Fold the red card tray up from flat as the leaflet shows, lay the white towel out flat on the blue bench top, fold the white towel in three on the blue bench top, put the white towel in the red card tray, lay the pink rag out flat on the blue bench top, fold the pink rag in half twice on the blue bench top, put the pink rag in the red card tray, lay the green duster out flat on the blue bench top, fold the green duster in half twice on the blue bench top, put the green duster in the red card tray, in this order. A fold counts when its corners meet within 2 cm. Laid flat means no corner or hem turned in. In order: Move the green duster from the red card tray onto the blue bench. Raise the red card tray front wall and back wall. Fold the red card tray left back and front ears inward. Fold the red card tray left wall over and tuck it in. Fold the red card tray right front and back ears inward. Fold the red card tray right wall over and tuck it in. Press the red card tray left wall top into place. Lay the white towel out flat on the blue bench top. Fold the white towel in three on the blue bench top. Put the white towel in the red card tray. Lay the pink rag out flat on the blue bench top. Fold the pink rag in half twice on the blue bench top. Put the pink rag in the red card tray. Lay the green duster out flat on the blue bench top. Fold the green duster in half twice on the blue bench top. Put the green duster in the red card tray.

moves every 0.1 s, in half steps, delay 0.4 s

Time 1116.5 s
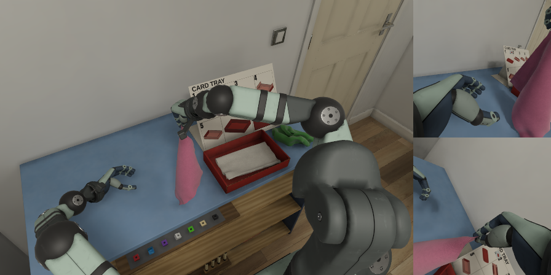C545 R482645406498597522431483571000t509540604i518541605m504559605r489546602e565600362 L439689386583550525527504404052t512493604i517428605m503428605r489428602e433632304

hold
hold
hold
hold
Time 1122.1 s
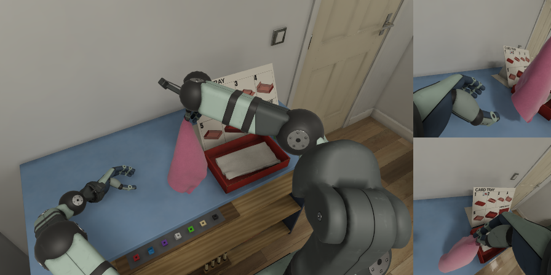C545 R486639407458591500548522585000t509539604i518541605m504559605r489546602e547595345 L439690386583550525527504404052t512493604i517428605m503428605r489428602e433632304

R510496498488530511500
R512496499488530511500e487508497
R510498500489530513500
R512496499489528513500e494506501
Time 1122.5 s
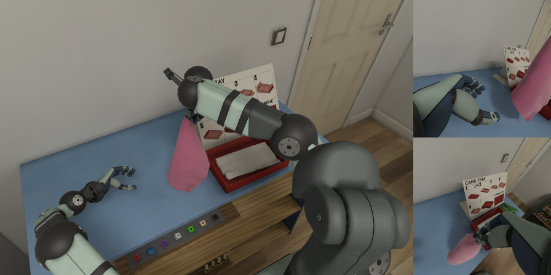C545 R487638407450587503563534569000t509539604i518541605m504559605r489546602e544596343 L439690386583550525527504404052t512493604i517428605m503428605r489428602e433632304

R510498498494516508500
hold
hold
R504498499500500500500
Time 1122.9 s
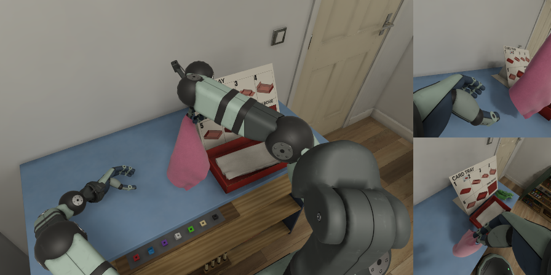C545 R489637407443582507573546550000t509539604i518541605m504559605r489546602e543597342 L439690386583550525527504404052t512493604i517428605m503428605r489428602e433632304

hold
hold
hold
R505500497
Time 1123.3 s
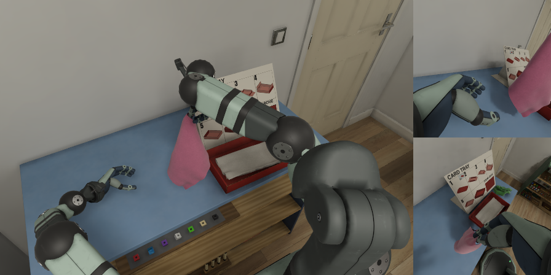C545 R489636407443582508574547549000t509539604i518541605m504559605r489546602e543597342 L439689386583550525527504404052t512493604i517428605m503428605r489428602e433632304

hold
hold
hold
hold
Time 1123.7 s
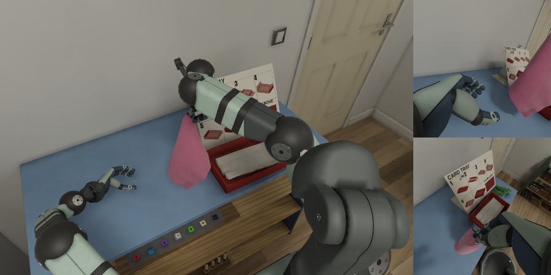C545 R489636407443582508574547549000t509539604i518541605m504559605r489546602e542597342 L439690386583550525527504404052t512493604i517428605m503428605r489428602e433632304

hold
hold
hold
R504500499501486496500
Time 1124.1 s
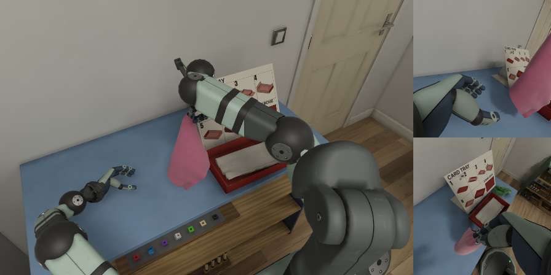C545 R489636407443582508574547549000t509539604i518541605m504559605r489546602e543597342 L439690386583550525527504404052t512493604i517428605m503428605r489428602e433632304

R502498500504470491500
R500498500504464491500
R500498498504464491500
R502498500504462491500
R502496500506462490500
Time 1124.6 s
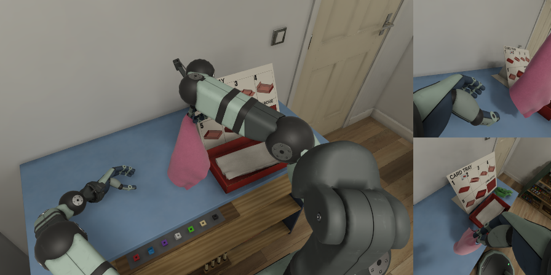C545 R488636407445584503570544557000t509540604i518541605m504559605r489546602e543596342 L439690386583550525527504404052t512493604i517428605m503428605r489428602e433632304

R500496498506464492500
R498496499504464493500
R500498500504464491500
R500498500504464491500
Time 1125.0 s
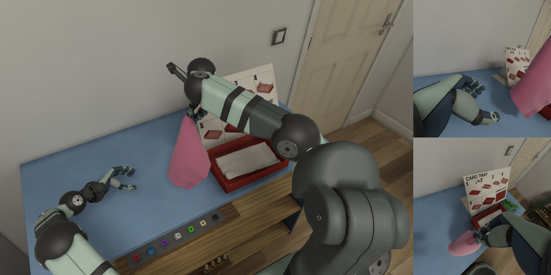C545 R488636407453588491554537576000t509540604i518541605m504559605r489546602e546594342 L439689386583550525527504404052t512493604i517428605m503428605r489428602e433632304

R500498498504464491500
R500500498506464490500
R500500498506464490500
R500498498504464491500
